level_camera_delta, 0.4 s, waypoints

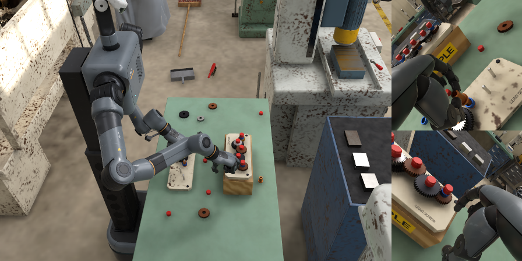R 68 1195 969, 0 100 0, 100 0 3, 43, tips 17 6 120, 27 87 121, 6 44 75, -13 40 67. L -141 1260 1127, 6 100 -2, -94 6 34, 2, tips 17 -32 107, 25 -57 109, 6 -45 64, -13 -42 57. Base. Camera 1358, -4 70 71, 100 5 0

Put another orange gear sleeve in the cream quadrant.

R500500500500500500501t500500500i500500500m500500500r500500500 L504517457500500499498t502490496i499510494m500500500r500501500 B500500500
